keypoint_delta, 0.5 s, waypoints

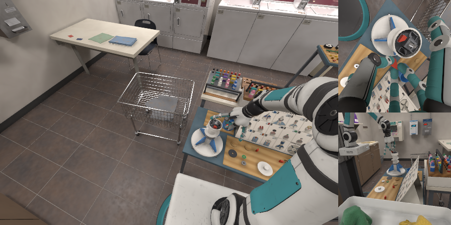R 329 633 408, -23 96 16, 59 0 81, 12, tips 0 -14 146, 93 -30 143, 8 10 147, -8 11 146, -94 -30 143. Base. Camera 1644, 0 79 62, 100 0 0

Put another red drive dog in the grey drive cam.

R474517521505500514491499495t500503498i500500501m496496498r504498498l500500500 B500500500
